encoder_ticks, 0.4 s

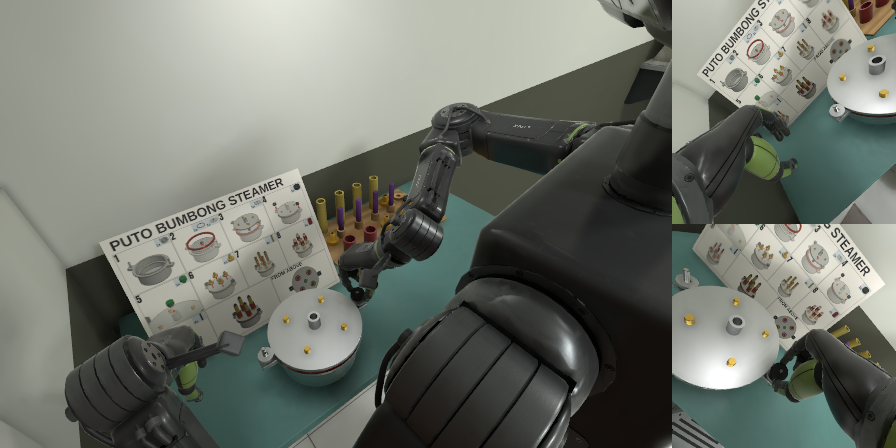R joints 83 10 -105 124 40 -93 110, 346 43 930, 1 0 -100, 99 16 1, 13, tips 14 28 125, 15 66 125, 7 44 70, -10 41 62, -22 41 56. L joints 6 27 31 126 52 -108 -19, 370 367 971, 0 0 -100, -93 36 0, 36, tips 15 -21 124, 24 -72 125, 7 -72 125, -10 -40 66, -21 -39 60. Torso joints 463. Base. Camera 11 356 1470, 61 -49 -62, -66 -75 -6
2995,2162,852,3464,2499,990,3295,13,14,28,125,15,66,125,7,44,70,-10,41,62,-22,41,56,2119,2359,2405,3482,2635,820,1829,36,15,-21,124,24,-72,125,7,-72,125,-10,-40,66,-21,-39,60,463,0,0,2048

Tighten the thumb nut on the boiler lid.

2995,2161,853,3464,2500,990,3295,20,8,24,125,22,71,125,7,44,70,-10,41,62,-21,41,55,2119,2359,2404,3482,2635,820,1829,36,15,-21,124,24,-72,125,7,-72,125,-10,-41,66,-21,-39,60,463,0,0,2048
